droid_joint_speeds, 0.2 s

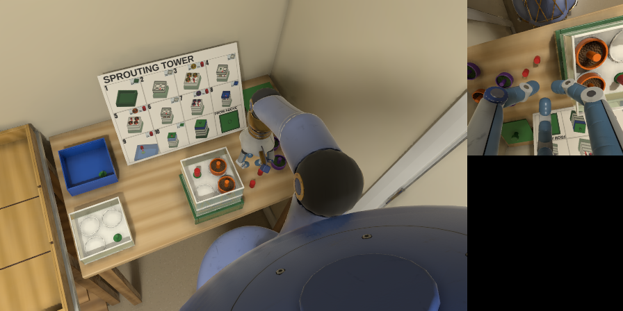R joints 21 0 7 128 0 52 -60, 365 -75 166, 0 1 -100, 69 72 0, 20, tips 0 -18 146, 16 9 146, -16 9 147. Torso joints 543. Base. Camera -35 242 1047, 42 -27 -86, -41 -91 9

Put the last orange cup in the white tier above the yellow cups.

[0.33, 0.55, -0.31, -0.33, -0.02, -0.23, -0.76, 0.86, 0.000, 0.000, 0.000, 0.000, 0.000, 0.000, 0.000, 0.000, 0.000, 0.000, 0.000, 0.000, 0.00]
